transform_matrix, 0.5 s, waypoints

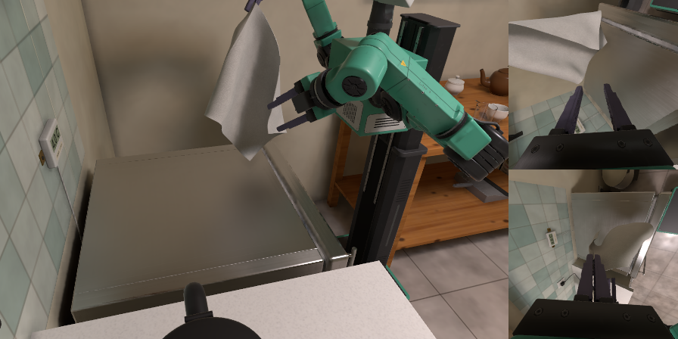R 416 7 443, 50 17 -85, -87 7 -49, 2. L 414 241 266, 35 -71 -62, -29 55 -79, 40. Camera 658 911 598, -23 -80 -55, -96 26 2
right matrix: 0.025 -0.868 0.496 0.416 -0.982 0.071 0.174 0.007 -0.186 -0.491 -0.851 0.443; gripper: 0.002
left matrix: -0.893 -0.286 0.346 0.414 -0.449 0.546 -0.707 0.241 0.013 -0.788 -0.616 0.266; gripper: 0.040

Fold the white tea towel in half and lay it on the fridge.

right matrix: 0.025 -0.867 0.497 0.415 -0.982 0.071 0.174 0.007 -0.186 -0.493 -0.850 0.443; gripper: 0.000
left matrix: -0.748 -0.562 0.352 0.408 -0.580 0.297 -0.758 0.247 0.322 -0.772 -0.548 0.251
